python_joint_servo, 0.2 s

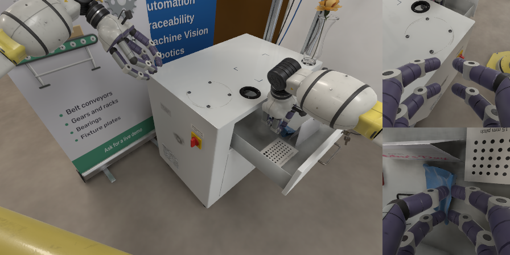R joints 78 14 -82 64 -125 87 85, 952 -183 719, 31 -21 -93, -76 53 -38, 0, tips 29 -6 233, 29 19 234, -29 12 237, -29 -13 235. L joints 80 49 -63 67 -60 90 -159, 828 399 981, 0 -71 -70, -100 -1 0, 22, tips 30 24 234, 29 -24 235, -29 -24 235, -29 24 235. Torso joints 535. Camera 149 23 1402, 67 20 -71, 29 -96 0
right.servo_j([1.355, 0.247, -1.436, 1.120, -2.183, 1.510, 1.485])
right.gripper.move(0.000)
right.move_thumb(0.029, -0.006, 0.233)
right.move_index(0.029, 0.019, 0.234)
right.move_middle(-0.029, 0.012, 0.237)
right.move_ring(-0.029, -0.013, 0.235)
left.servo_j([1.399, 0.860, -1.107, 1.177, -1.055, 1.570, -2.773])
left.gripper.move(0.022)
left.move_thumb(0.030, 0.024, 0.234)
left.move_index(0.029, -0.024, 0.235)
left.move_middle(-0.029, -0.024, 0.235)
left.move_ring(-0.029, 0.024, 0.235)
torso.move(0.535)

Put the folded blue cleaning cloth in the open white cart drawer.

right.servo_j([1.337, 0.252, -1.457, 1.193, -2.218, 1.526, 1.554])
right.move_thumb(0.029, 0.009, 0.225)
right.move_index(0.029, -0.007, 0.222)
right.move_middle(-0.029, -0.022, 0.220)
right.move_ring(-0.029, 0.017, 0.221)
left.servo_j([1.399, 0.860, -1.107, 1.176, -1.055, 1.571, -2.774])
left.move_index(0.029, -0.024, 0.234)
